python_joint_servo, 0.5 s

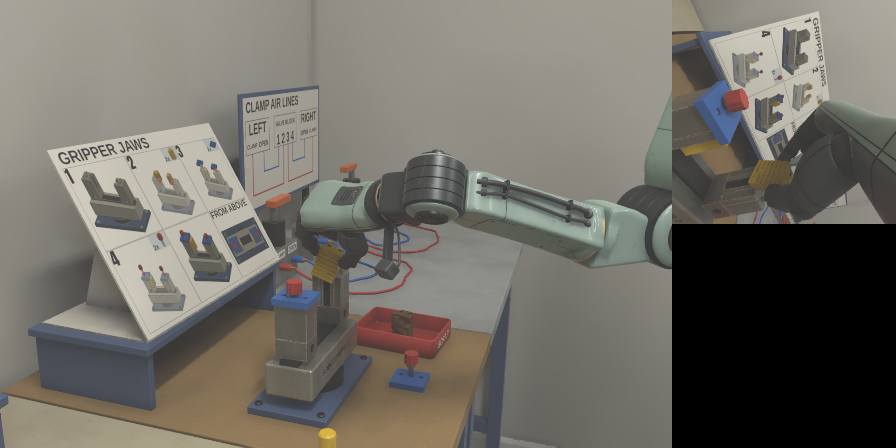R joints -15 11 97 -62 -78 24, 639 -65 208, 3 -69 -72, 89 -32 34, 18, tips 20 29 148, 21 78 150, 8 54 76, -13 51 67. Torso joints 751. Base. Camera 647 907 498, -2 -97 -25, -100 2 1
arm.servo_j([-0.269, 0.191, 1.696, -1.084, -1.366, 0.418])
arm.gripper.move(0.018)
arm.move_thumb(0.020, 0.029, 0.148)
arm.move_index(0.021, 0.078, 0.150)
arm.move_middle(0.008, 0.054, 0.076)
arm.move_ring(-0.013, 0.051, 0.067)
torso.move(0.751)
base.move(0.000, 0.000, 0.000)

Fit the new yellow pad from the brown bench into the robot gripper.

arm.servo_j([-0.210, 0.203, 1.767, -0.902, -1.423, 0.353])
arm.gripper.move(0.002)
arm.move_thumb(0.023, 0.057, 0.140)
arm.move_index(0.026, 0.051, 0.140)
